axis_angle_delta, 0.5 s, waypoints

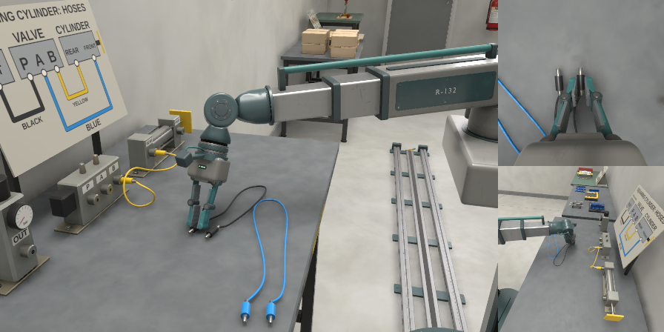R 660 350 19, 9 42 -90, 98 -22 0, 13. Camera 347 1111 490, 24 -89 -39, -97 -26 0

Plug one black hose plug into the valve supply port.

position: 1.2 0.4 5.1; rotation: 0.00 0.00 -1.00 16.2; gripper: 0.0
